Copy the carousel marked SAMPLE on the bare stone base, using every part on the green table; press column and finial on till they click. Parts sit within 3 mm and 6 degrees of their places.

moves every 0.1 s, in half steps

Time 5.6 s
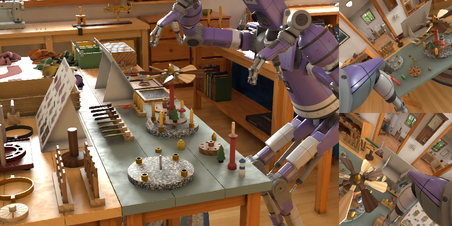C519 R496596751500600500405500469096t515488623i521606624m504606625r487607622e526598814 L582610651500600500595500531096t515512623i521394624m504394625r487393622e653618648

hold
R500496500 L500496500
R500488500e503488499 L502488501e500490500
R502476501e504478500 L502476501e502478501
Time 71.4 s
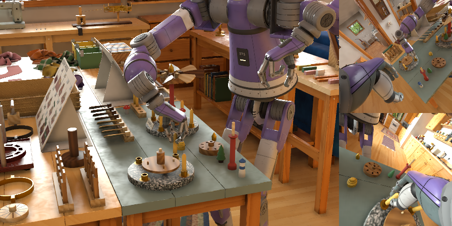C519 R503654625501600500600499492004t515536624i525555626m507555625r490543556e476590694 L578597591500600500600500506044t515483624i523424625m506424626r490460566e667555624

hold
R500502500501500498500
R500504500502500496500
R501506498503500495500
R500508500
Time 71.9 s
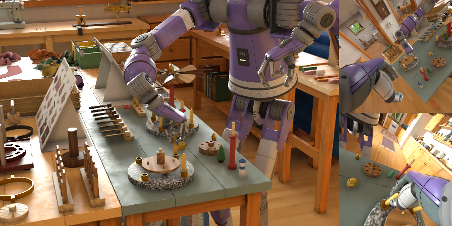C519 R503655625503600501600497492004t515536624i525555626m507555625r490543556e477590693 L578597591500600500600500506044t515483624i523424625m506424626r490460566e667555624

R500506500
R498506499
R500506500
R500506500
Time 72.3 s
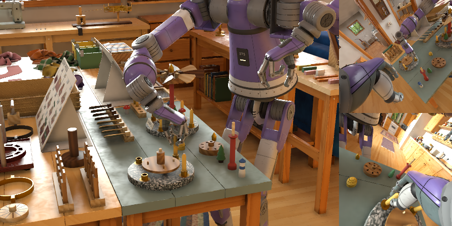C519 R503656625503600501600497492004t515536624i525555626m507555625r490543556e478591692 L578597591500600500600500506044t515483624i523424625m506424626r490460566e667555624

R500506500
R500508500
R500512500
R500512500
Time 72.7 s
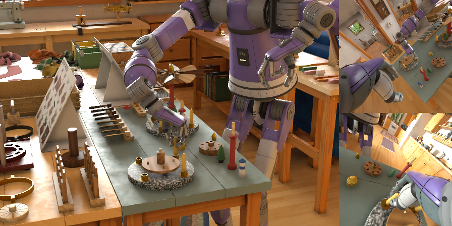C519 R503658625503600501600497492004t515536624i525555626m507555625r490543556e478592692 L578597591500600500600500506044t515483624i523424625m506424626r490460566e667555624

R500512500
R500510500
R500508500
R500500500
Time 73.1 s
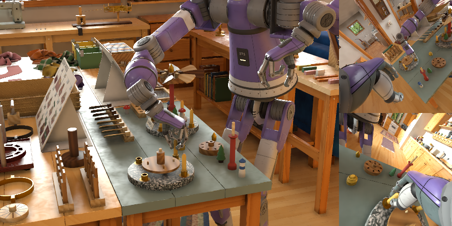C519 R503660625503600501600497492004t515536624i525555626m507555625r490543556e479593692 L578597591500600500600500506044t515483624i523424625m506424626r490460566e667555624

hold
hold
hold
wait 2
Rt503513495i497491496m499495497
